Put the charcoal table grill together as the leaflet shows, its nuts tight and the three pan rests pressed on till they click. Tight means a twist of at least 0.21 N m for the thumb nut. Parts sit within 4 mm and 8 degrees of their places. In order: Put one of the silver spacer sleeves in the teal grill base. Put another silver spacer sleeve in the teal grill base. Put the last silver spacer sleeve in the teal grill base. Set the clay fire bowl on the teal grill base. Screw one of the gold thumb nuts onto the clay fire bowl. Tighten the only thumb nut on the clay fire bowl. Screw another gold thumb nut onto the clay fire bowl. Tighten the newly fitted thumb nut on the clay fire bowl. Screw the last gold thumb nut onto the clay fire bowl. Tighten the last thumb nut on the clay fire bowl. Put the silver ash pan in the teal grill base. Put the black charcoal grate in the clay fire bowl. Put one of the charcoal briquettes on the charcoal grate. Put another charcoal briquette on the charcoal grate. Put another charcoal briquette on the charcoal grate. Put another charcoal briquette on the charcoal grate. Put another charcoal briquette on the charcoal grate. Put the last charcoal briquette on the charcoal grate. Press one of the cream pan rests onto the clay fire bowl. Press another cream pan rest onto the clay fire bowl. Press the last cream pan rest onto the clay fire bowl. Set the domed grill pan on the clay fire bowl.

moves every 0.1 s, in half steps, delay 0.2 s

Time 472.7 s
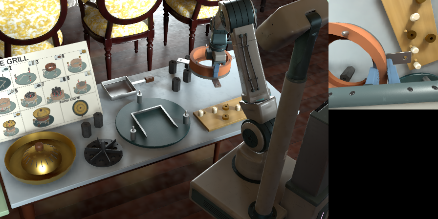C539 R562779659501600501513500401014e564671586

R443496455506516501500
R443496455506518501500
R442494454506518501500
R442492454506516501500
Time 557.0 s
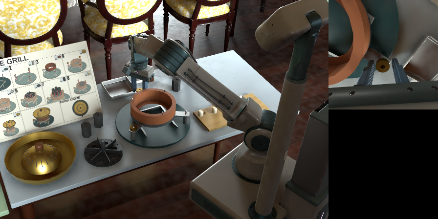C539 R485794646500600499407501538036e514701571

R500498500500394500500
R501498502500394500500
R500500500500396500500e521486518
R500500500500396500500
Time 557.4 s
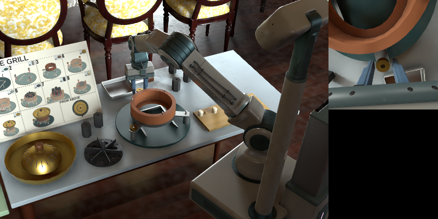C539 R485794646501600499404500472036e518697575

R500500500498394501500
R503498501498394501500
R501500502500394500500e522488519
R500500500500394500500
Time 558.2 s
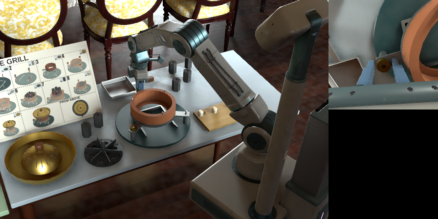C539 R485794646501600500533500406036e528691584

R499500498498394501500
R500498500499394503500
R500500500501398502500
R500500500500408500500e515498516
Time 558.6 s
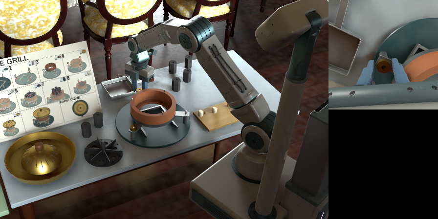C539 R485794647501600500589500454036e533690589

R500500500500424500500
R500500500500454500500
hold
hold
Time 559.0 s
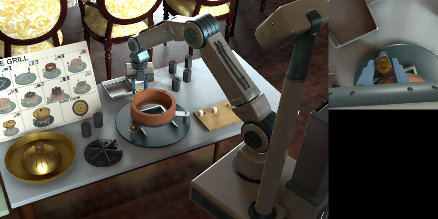C539 R485794647500600501598500519036e537689593

hold
R500500500500500500464
hold
R500500500
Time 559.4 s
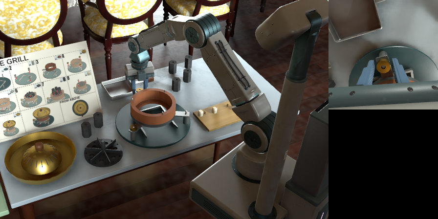C539 R485794647500600501597500526036e538689593

hold
R500500500500516500500
R500500500500544500500
R500500500500574500500
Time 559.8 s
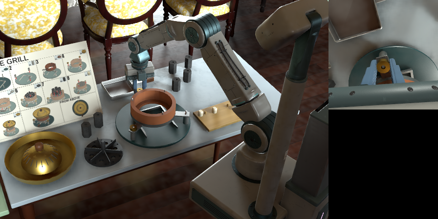C539 R485794647500600501597500526025e538689593

R500500500500592500500
R500500500500602500500e474504474
R500500500500606500500
R498500501500606500500
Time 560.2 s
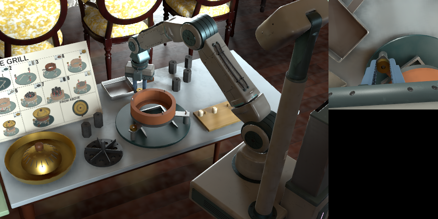C539 R485794647500600501596500471025e535690591

R498500501500606500500
R498500501500606500500
R498500501500606500500
R498500501499604498500e471512473
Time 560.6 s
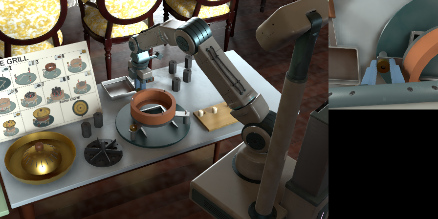C539 R486794646501600500557500418025e530691586

R497500502499604498500
R498500504500606500500
R498500504502606499500
R498498504502606499500
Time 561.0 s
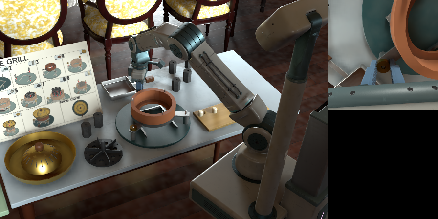C539 R486794646501600499476500403025e525693581

R498498504502606499500e473518477
R499498506502606499500
R499498506502606499500
R499498506502606499500
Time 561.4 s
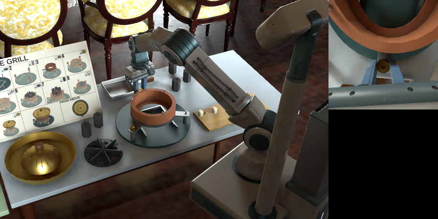C539 R486794646501600498415500447025e520695577

R499500506502606499500e474524478
R500500504502606499500
R500500504502606499500
R500500504502606499500
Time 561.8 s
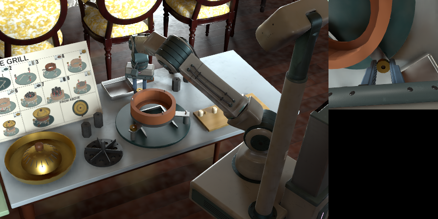C539 R485794646500600498402500520025e515699572

R500500504501606497500e477528482
R500500504501606497500
R500500504501606497500
R502500503502606499500e481528486
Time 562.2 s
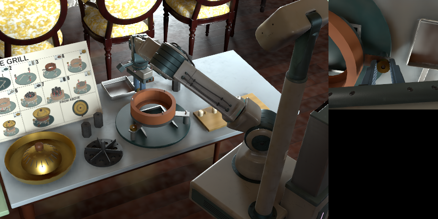C539 R485794646499600498443501582025e511704569

R502500503502606499500
R502500503500598500500
R502500503500586500500e485522491
R504500502501562497500
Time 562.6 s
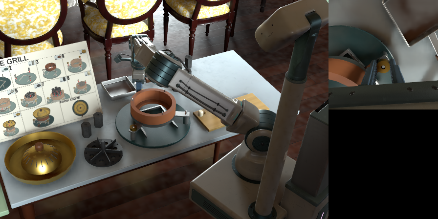C539 R485794646499600499516501599025e507709566

R503500501501530497500
R503500501500508500500
hold
hold
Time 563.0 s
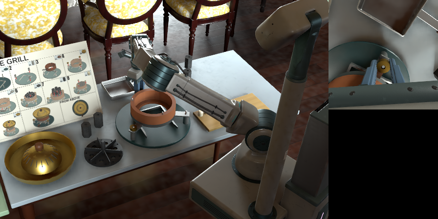C539 R485794646499600500550501587025e505713564

R503500501500500500514
R503500501500500500511
hold
R500500500
R500500500500484500500
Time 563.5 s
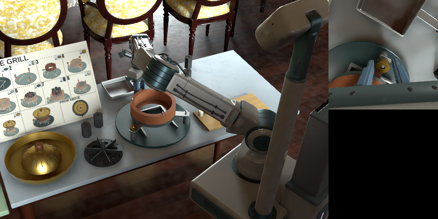C539 R485794646499600500550501587037e505712564

R500500500500456500500
R500500500500428500500
R500500500500408500500e513482509
R500498500500398500500
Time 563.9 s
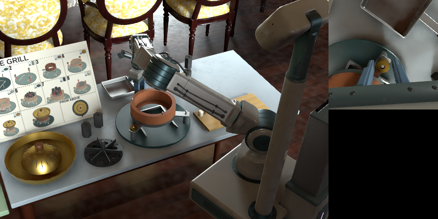C539 R485794647499600500537501593036e506711565

R500498500500394500500
R501500502500394500500
R500500500500394500500e516478514
R500500500500394500500
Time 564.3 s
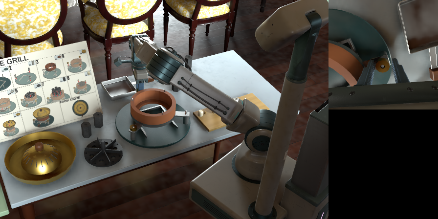C539 R485794646499600499478501598036e509707567

R499500498500394500500
R500500500498394501500
R500500500498394501500e521482518
R500498500500394500500
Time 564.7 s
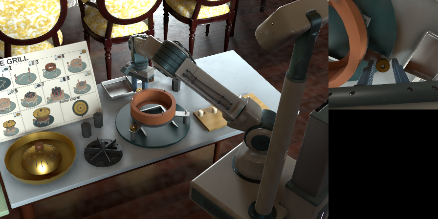C539 R485795646500600499411501547036e513702570

R499500498500394500500
R501498502500396500500
R501500502500396500500
R500500500500394500500e521486518
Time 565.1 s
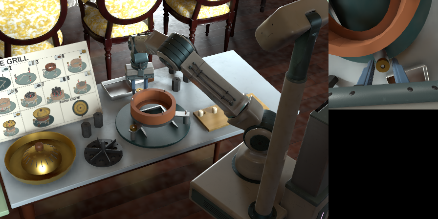C539 R485794646501600499402501481036e518698574

R500500500500394500500
R500500500498394501500
R500498500498394501500
R502500499500396500500e521488518
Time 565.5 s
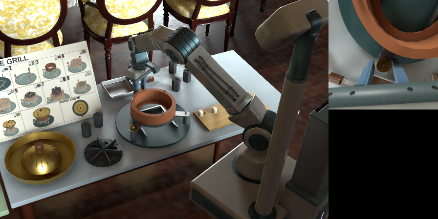C539 R485795646502600499442500419036e522694579

R501500497500396500500
R499500498500394500500
R501500502500394500500
R501500502498394501500e523494521
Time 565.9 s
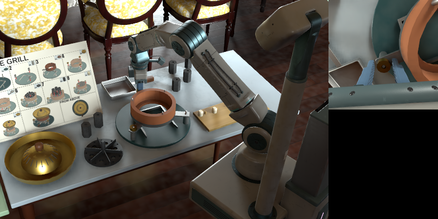C539 R485795646501600500523500403036e527692583

R500500500498394501500
R500500500501394502500
R500498500501396502500
R500498500500402500500
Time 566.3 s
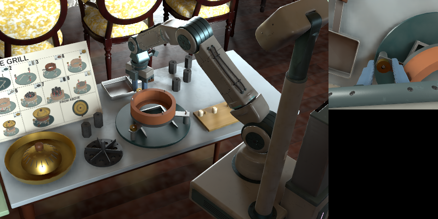C539 R485795647501600500584499446036e532691588

R500500500500414500500
R501500502500438500500
R501500502498470501500e502500503
hold
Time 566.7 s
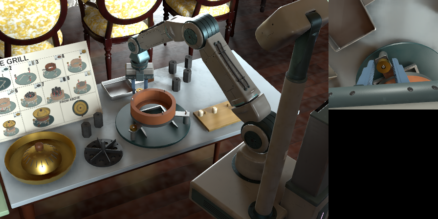C539 R485794647500600501599500513036e537690593

R499500498500500500500
hold
R500500500
R500500500500502500464
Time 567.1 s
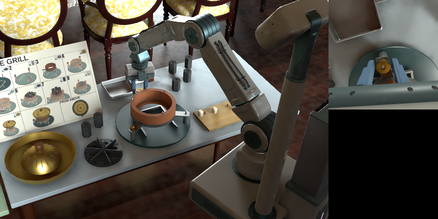C539 R485795647500600500596500527036e537690593

hold
R500500500500500500500
hold
R500500500500516500500
